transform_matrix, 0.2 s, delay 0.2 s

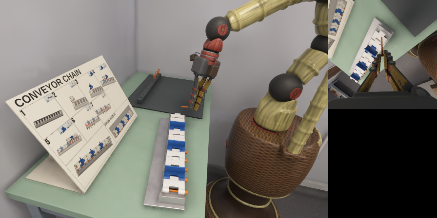R 387 255 132, 12 21 -97, -63 -74 -24, 8. Camera 310 915 485, 24 -83 -51, -95 -32 6
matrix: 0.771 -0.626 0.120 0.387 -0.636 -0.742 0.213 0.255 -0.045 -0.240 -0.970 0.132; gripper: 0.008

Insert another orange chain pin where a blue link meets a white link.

matrix: 0.965 -0.053 0.255 0.318 -0.075 -0.994 0.078 0.336 0.250 -0.095 -0.964 0.106; gripper: 0.000
